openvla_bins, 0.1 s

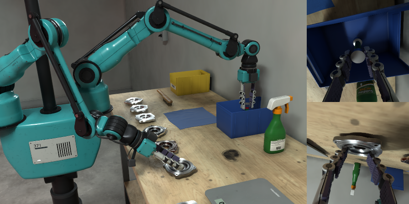R 81 214 1037, 81 50 31, -17 -30 94, 50. L 427 10 1320, 6 95 32, 96 -14 23, 28. Camera 581, -5 -95 -32

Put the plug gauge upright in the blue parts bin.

128 128 128 128 128 128 109 128 128 128 128 128 128 0
